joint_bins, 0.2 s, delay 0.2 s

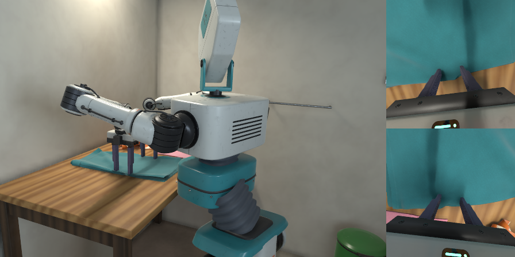R joints 96 18 -102 70 -81 82 -60, 552 -101 818, 0 0 -100, 93 36 0, 60. L joints 105 25 -112 94 -77 74 -4, 473 103 819, 0 0 -100, -93 -36 0, 60. Torso joints 263. Base. Camera -545 769 1290, 66 -71 -23, -73 -69 4

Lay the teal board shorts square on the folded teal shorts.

127 127 128 127 128 127 128 120 127 128 128 127 127 127 128 119 128 128 128 128
